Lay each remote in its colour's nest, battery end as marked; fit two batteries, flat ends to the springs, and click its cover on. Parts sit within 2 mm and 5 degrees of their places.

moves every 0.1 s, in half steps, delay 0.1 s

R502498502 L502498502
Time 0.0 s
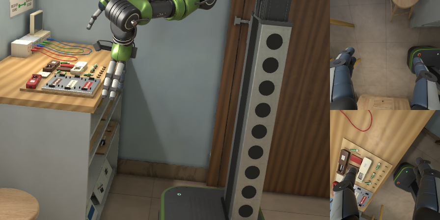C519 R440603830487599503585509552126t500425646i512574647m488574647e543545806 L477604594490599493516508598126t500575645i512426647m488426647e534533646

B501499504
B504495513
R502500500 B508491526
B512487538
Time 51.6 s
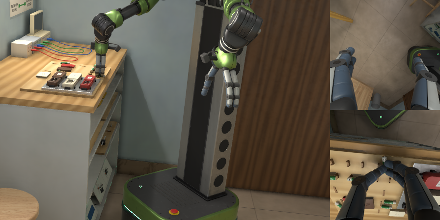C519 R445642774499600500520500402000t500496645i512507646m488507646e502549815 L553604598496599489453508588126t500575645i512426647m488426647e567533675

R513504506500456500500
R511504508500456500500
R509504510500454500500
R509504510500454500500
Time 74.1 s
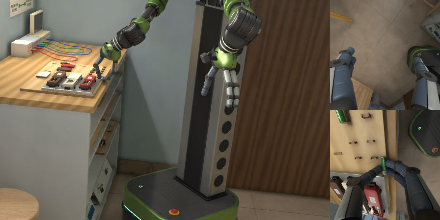C519 R450644763476597501597524495006t500487645i512509647m488510646e508547829 L553604598496599489453508588126t500575645i512426647m488426647e567533675

R500488502t500508497i500491496m500493497
R500474500
R495450491496500499500
R491434478494500497500
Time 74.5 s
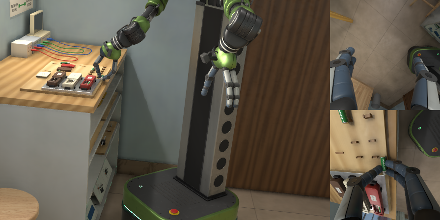C519 R450640762476597500597524495005t500487645i512509647m488509646e509547831 L553604598496599489453508588126t500575645i512426647m488426647e567533675

R483426455487498492500
R475430431482498487500
R466442411476496484500
R462456400474496484500
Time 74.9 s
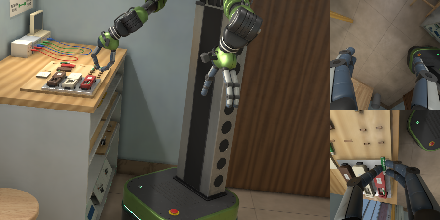C519 R446628751483598491598517494005t500487645i512508647m488509646e509547828 L553604599496599489453508588126t500575645i512426647m488426647e567533675

R458470396470496483500
R460486396471496481500
R463504403472498483500
R469522416476498486500
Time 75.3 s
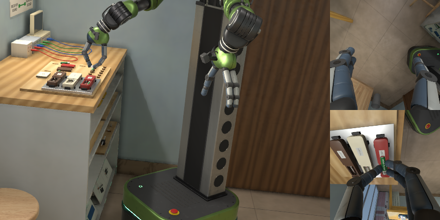C519 R440624734493597476600506495005t500487645i512508647m488509646e503549817 L553604598496599489453508588126t500575645i512426647m488426647e567533675

R478534446483498491500
R490538474
R497528493496500497500
hold
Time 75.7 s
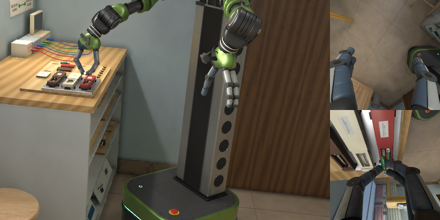C519 R437630724498595467600500496005t500487645i512508647m488509646e499548810 L553604598496599489453508588126t500575645i512426647m488426647e567533675

hold
hold
R502508502502502500500
R502516500504504501500t500509496i500490496m500494498
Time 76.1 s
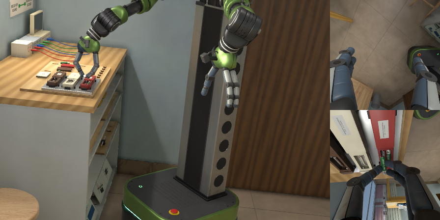C519 R437631724499594467600500495005t500487645i512508647m488509646e499548810 L553604598496599489453508588126t500575645i512426647m488426647e567533675

R500518500504504501500
R500516500
hold
R502504502t500506498i500493497m500494498
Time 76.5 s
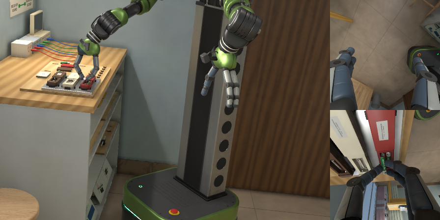C519 R437634724498595469600500493005t500487645i512508647m488510647e498548808 L553604598496599489453508588126t500575645i512426647m488426647e567533675

Rt500502499i500498499m500498499
Rt500499500i500501500m500501500
Rt500498500i500502500m500502500
Rt500497500i500503500m500504500
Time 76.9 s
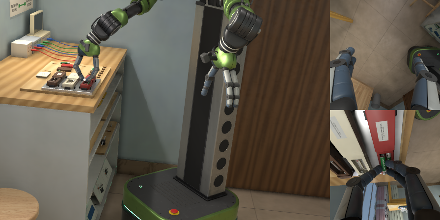C519 R437635724498595469600500493008t500486645i512510647m488511647e498548808 L553604598496599489453508588126t500575645i512426647m488426647e567533675

Rt500497500i500503500
Rt500498500i500505500m500504500
Rt500501500i500505500m500503500
hold
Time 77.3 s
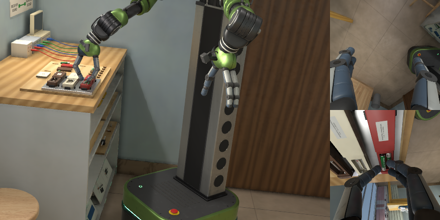C519 R437635724498595469600500493014t500483645i512513647m488514647e498548808 L553604598496599489453508588126t500575645i512426647m488426647e567533675

Rt500501500
hold
hold
R491486492501504506500t500499501
R484474483502506514500
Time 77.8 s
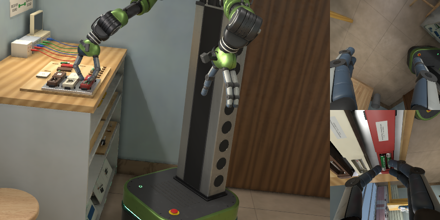C519 R436634723497595469600501493015t500484645i512516647m488516647e498548807 L553604598496599489453508588126t500575645i512426647m488426647e567533675

R476478474500508522500t500499500
R476492476502506523500
R484510487501504516500
R492518499
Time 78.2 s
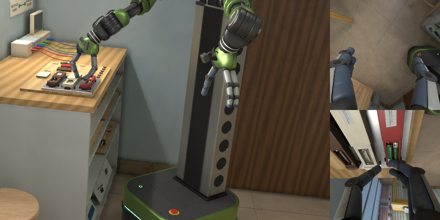C519 R432633719484594471598514489016t500483645i512516647m488516647e496548804 L553604598496599489453508588126t500575645i512426647m488426647e567533675

R499524508
R501520508
R501516506
hold
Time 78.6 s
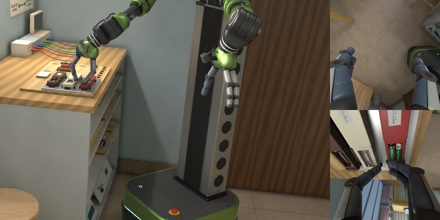C519 R432635719483594471598514489015t500483645i512513645m488516647e495548803 L553604598496599488453508588126t500575645i512426647m488426647e567533675

Ri500504502
hold
Ri500505503
R499504506i500506503
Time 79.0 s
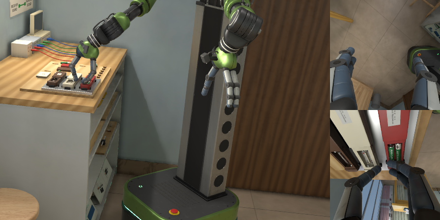C519 R432635719483594471598514489015t500483645i512513645m488516647e495548802 L553604598496599489453508588126t500575645i512426647m488426647e567533675

R501488506
R501466506i500507503
R501434504i500506503
R502404502i500501500
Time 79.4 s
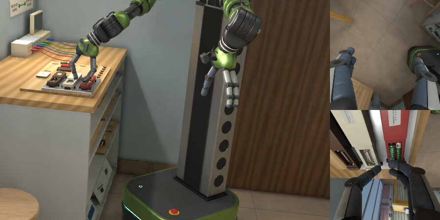C519 R432630720483594471598514489018t500483645i512519648m488516647e497548805 L553604598496599489453508588126t500575645i512426647m488426647e567533675

R502386502i500497499
R501380504
R500382502
R500392502
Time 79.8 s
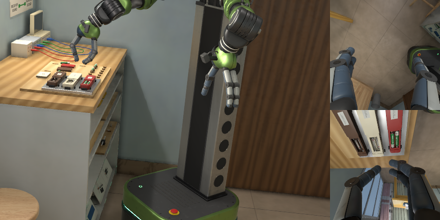C519 R432608720483594471598514489017t500483645i512517647m488516647e499548810 L553604598496599489453508588126t500575645i512426647m488426647e567533675

R500414502
R500438502
R499458504
R501468504
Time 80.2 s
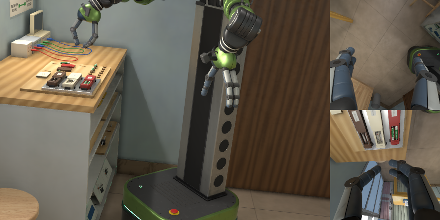C519 R432597720483594471598514489016t500483645i512517647m488516647e500548810 L553604598496599489453508588126t500575645i512426647m488426647e567533675

hold
hold
R500498502
hold
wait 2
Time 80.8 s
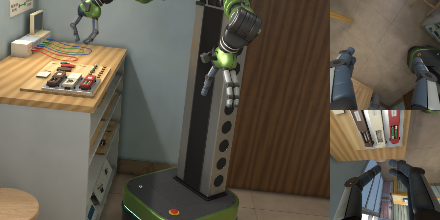C519 R432595720483594471598514489016t500483645i512517647m488516647e500548810 L553604598496599489453508588126t500575645i512426647m488426647e567533675

R502506502e500508498 L501504504e500506498
R502518502e500520498 L501518504e500518498
R501534504e500536498 L501534504e498534498
R499548504e500546498 L500548502e499544496
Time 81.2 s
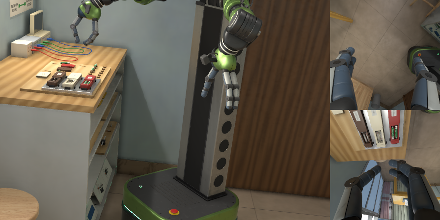C519 R432598720483594471598514489016t500483645i512517647m488516647e500551810 L553607599496599489453508588126t500575645i512426647m488426647e567536675

R500562502e500552498 L500560502e499548496
R500562502e498552498 L500560502e499548496
R500556502e500550498 L500554502e499548496
R500546502e500550498 L500546502e500548498
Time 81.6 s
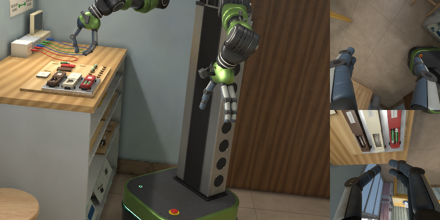C519 R432609720483594471598514489016t500483645i512517647m488516647e500560810 L553618598496599489453508588126t500575645i512426647m488426647e567545674

R501546504e500550498 L502544502e500550498
R501548504e500552498 L501548504e500550498
R501550504e500552498 L501548504e500550498
R500550502e498550498 L499548504e498550498
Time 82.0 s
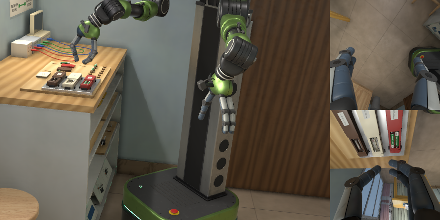C519 R432618720483594471598514489016t500483645i512517647m488516647e500569811 L553626599496599489453508588126t500575645i512426647m488426647e567554675

R500548502e498550498 L500546502e498548498
R500548502e498550498 L500546502e498548498
R502546502e500550498 L500544502e500550498
R502540502e500550498 L502538502e500552500
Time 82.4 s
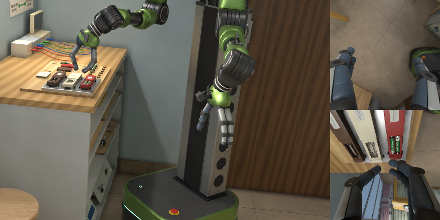C519 R432627720483594471598514489016t500483645i512517647m488516647e500578810 L553636598496599488453508588126t500575645i512426647m488426647e567563674

R502526502e498540498 L501526504e500540500
hold
R500502502 L500502502
hold
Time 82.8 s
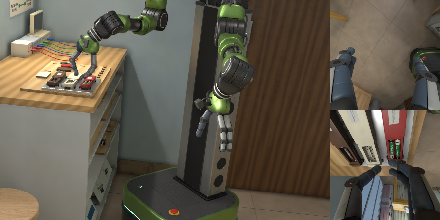C519 R432630720483594471598514489016t500483645i512517647m488516647e500583810 L553638598496599489453508588126t500575645i512426647m488426647e567568675

hold
hold
R491498533493510505500
R481496566487522508500
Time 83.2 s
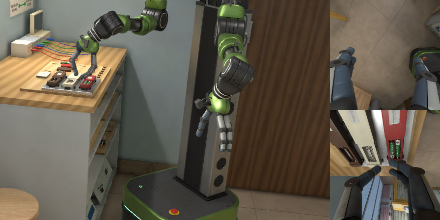C519 R432630721482594470598515487016t500483645i512517647m488516647e500583811 L553639598496599489453508588126t500575645i512426647m488426647e567568675

R471496603479532515500
R466496620474538520500
R463500630474542524500
R462500632476542524500
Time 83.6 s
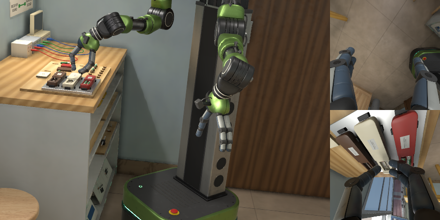C519 R424629743463585463589522461016t500483645i512517647m488516647e509582825 L553638599496599489453508588126t500575645i512426647m488426647e567568675

R461502629482544523500
R461504629487544520500
R461504629492544513500
R461504629495542505500
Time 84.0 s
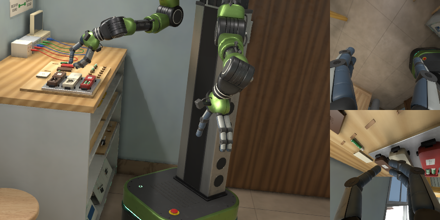C519 R417629765445577468574526438016t500483645i512517647m488516647e519580833 L553638598496599489453508588126t500575645i512426647m488426647e567568675

R459504629501542494500
R457504629505542483500
R453504628507542467500
R451506626509542455500
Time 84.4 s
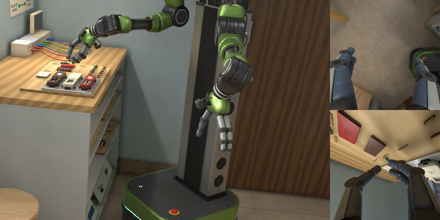C519 R410630785447583481560521423016t500483645i512517647m488516647e523580828 L553638598496599488453508588126t500575645i512426647m488426647e567568675

R452508622511542443500
R455510616510538437500
R458512607509536433500
R462516595508530437500
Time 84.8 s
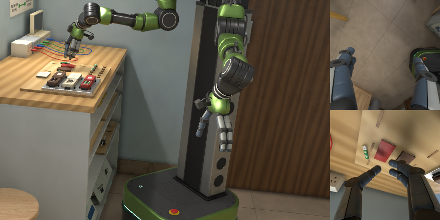C519 R402633806476597496545507411016t500483645i512517647m488516647e507583816 L553639598496599489453508588126t500575645i512426647m488426647e567568675

R473524568506522450500
R485528542503514468500
R494522521
hold
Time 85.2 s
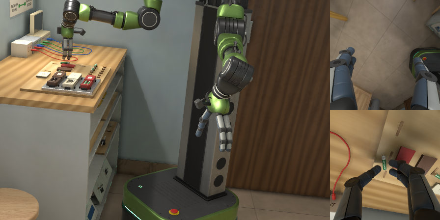C519 R399638815499600499536500407016t500483645i512517647m488516647e492583813 L553638599496599488453508588126t500575645i512426647m488426647e567568675

hold
R500500500
hold
R500502502t500504500i500494499m500495499
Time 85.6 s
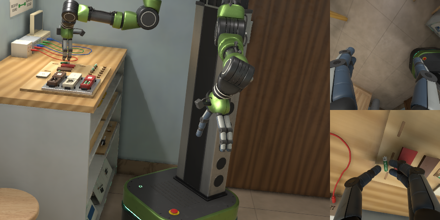C519 R399638815499600500536500407016t500483645i512516647m488516647e491583813 L553638598496599489453508588126t500575645i512426647m488426647e567568675

R498512502
R498522500t500504501i500494500m500495500
R498524500t500504500i500495500m500496500
R500520500t500505500i500495500m500496500
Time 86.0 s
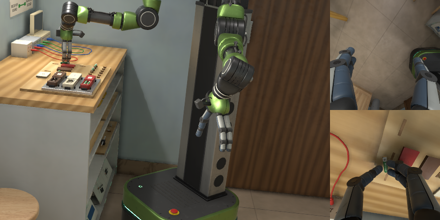C519 R399641815499600500536500407005t500488646i512509647m488510647e491583813 L553638598496599488453508588126t500575645i512426647m488426647e567568675

Rt500506500i500494500m500495500
Rt500505500m500495500
R502502502t500501500i500499500m500499500
R502504502500500498500t500505497i500496498m500497498
hold
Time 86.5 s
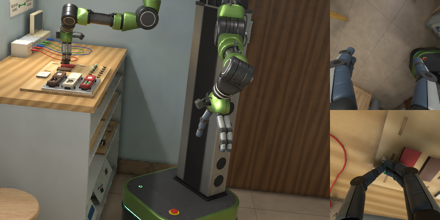C519 R399642815499600500536500407000t500491646i512507647m488508647e491583813 L553639598496599489453508588126t500575645i512426647m488426647e567568675

Rt500507497i500494498m500495498
R501502504
R501502506500506500500
R501504508500514500500
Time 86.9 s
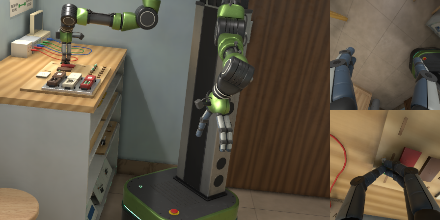C519 R399642815500600500536500407000t500494644i512506647m488506646e490582813 L553639598496599489453508588126t500575645i512426647m488426647e567568675

R502504514500526500500
R503504519500534500500
R503504521500540500500
R503506521500542500500
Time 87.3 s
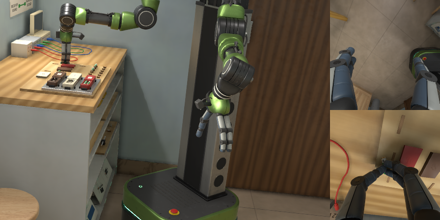C519 R399641817499600500518500402000t500495644i512506647m488506646e487582812 L553639598496599489453508588126t500575645i512426647m488426647e567568675

R503506521500538500500
R505506519500530498500
R504506515500522498500
R504506511500514498500
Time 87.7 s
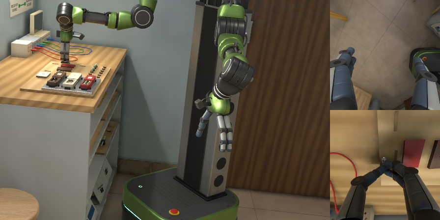C519 R399641819500600500499500400000t500495644i512506647m488506646e484582812 L553639598496599489453508588126t500575645i512426647m488426647e567568675

R503506509500508500500
hold
R503502507
R503498505t500502499i500495498m500497499
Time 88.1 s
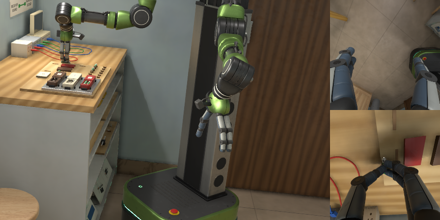C519 R399641820499600500495500400000t500495644i512506647m488506646e484581812 L553639598496599489453508588126t500575645i512426647m488426647e567568675

R503496505492500499500t500498500i500499499m500501500
R503492505484500499500t500491501i500507500m500508501
R505492507475500502500t500486501i500513500m500513501
R505490509469500503500t500488501i500513500
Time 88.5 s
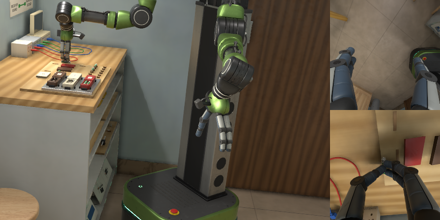C519 R399641820500600494495494400001t500490645i512508646m488509646e485582813 L553638599496599489453508588126t500575645i512426647m488426647e567568675

R507492509469500501500i500508500
R507492509475500502500
R505496507486500502500
hold
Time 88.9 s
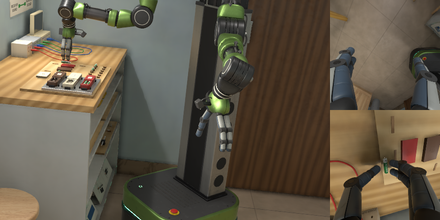C519 R400639821498597477495477403020t500481645i512518646m488518647e487582815 L553638599496599488453508588126t500575645i512426647m488426647e567568675

R502500502498500500500
hold
hold
R502512502t500497500i500503500m500503500
R504524503498500500500
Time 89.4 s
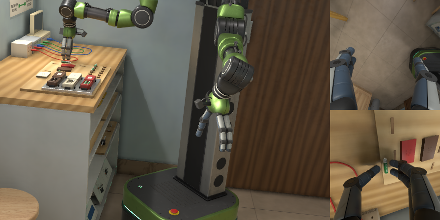C519 R400639821499597476495476403021t500481645i512518646m488518647e487582815 L553638598496599488453508588126t500575645i512426647m488426647e567568675

R504526503m500502500
R502520502
hold
hold
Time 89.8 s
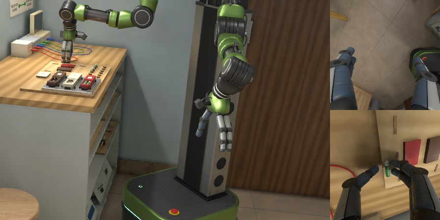C519 R401643821499597475495475403026t500478645i512521646m488521647e487582815 L553638599496599488453508588126t500575645i512426647m488426647e567568675

R500502502
Rt500504500i500496500m500495500
Rt500505500m500494500
Ri500496500
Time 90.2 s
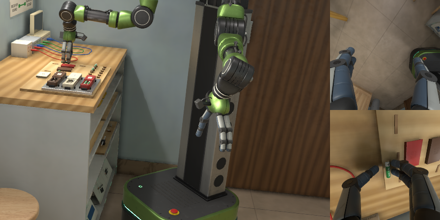C519 R400644821499597475495475403023t500480645i512520646m488519647e486582815 L553638599496599488453508588126t500575645i512426647m488426647e567568675

R502498502t500505500i500496500m500494499
Rt500505500i500496500m500500499
Rt500505500i500496500m500501500
Rt500505500i500495500
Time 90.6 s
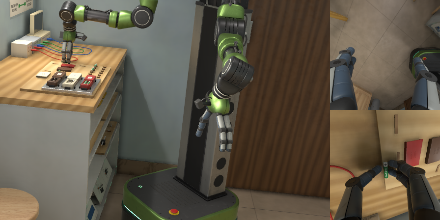C519 R401644822499597475495475403011t500486645i512514646m488515646e487582815 L553638599496599488453508588126t500575645i512426647m488426647e567568675

Rt500505500i500495500
Rt500505500i500495500
Rt500502499i500499499m500498499
Rt500504498i500496498m500495499
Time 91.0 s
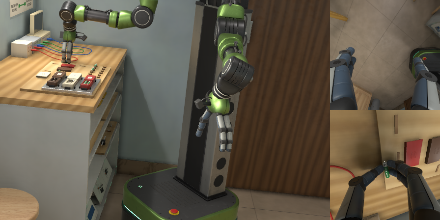C519 R401644822499597475495475403007t500490646i512512647m488516647e487582815 L553638599496599488453508588126t500575645i512426647m488426647e567568675

Rt500508496i500493497m500492498
Rt500508496i500492497m500493498
Rt500509496i500491497m500493498
hold
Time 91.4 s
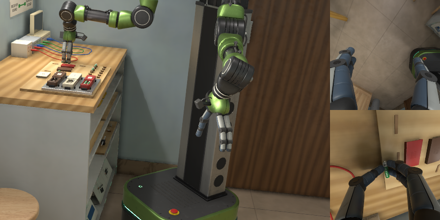C519 R401644822499597475495475403005t500490645i512512646m488514646e487582815 L553638599496599488453508588126t500575645i512426647m488426647e567568675

hold
R500486500
R503472496502498502500
R506456473508490511500
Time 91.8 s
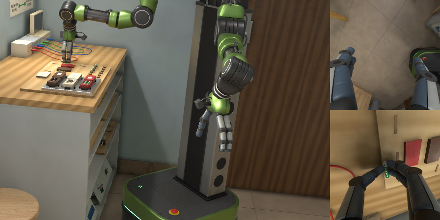C519 R401641821498597476496476403005t500491645i512512647m488514647e487582815 L553638599496599488453508588126t500575645i512426647m488426647e567568675

R515450446515480523500
R520454416520468536500
R525462397521460544500
R527470385519456548500
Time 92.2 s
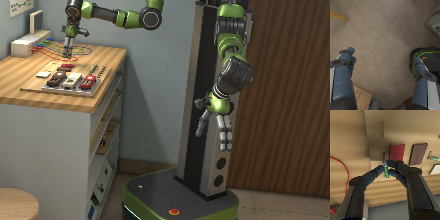C519 R403634809484598485515488402005t500491645i512512647m488514647e500583814 L553638598496599488453508588126t500575645i512426647m488426647e567568675

R528474379515452547500
R528480379511450544500
R528484379508450538500
R526486379506450527500
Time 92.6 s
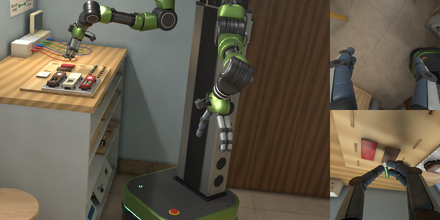C519 R408630787462592486544504410005t500491645i512512647m488514647e512582820 L553638598496599489453508588126t500575645i512426647m488426647e567568675

R524488378507448517500
R522488378511448506500
R520490378515448494500
R520490378523448483500
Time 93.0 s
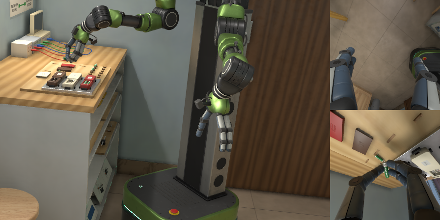C519 R412628765462590480569513429005t500491645i512511647m488514647e509583821 L553638598496599488453508588126t500575645i512426647m488426647e567568675

R520492380530448475500
R517494383539452470500
R516494391544456467500
R515496397548460467500
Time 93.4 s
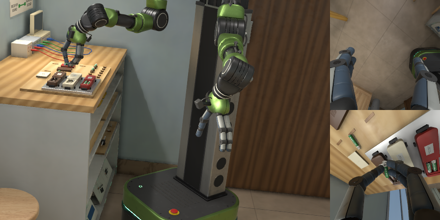C519 R416627745482598494589513456005t500491645i512511647m488514647e496583807 L553638598496599488453508588126t500575645i512426647m488426647e567568675

R516498403550462468500
R515502411552466470500
R513508421549470474500
R509516443535478481500
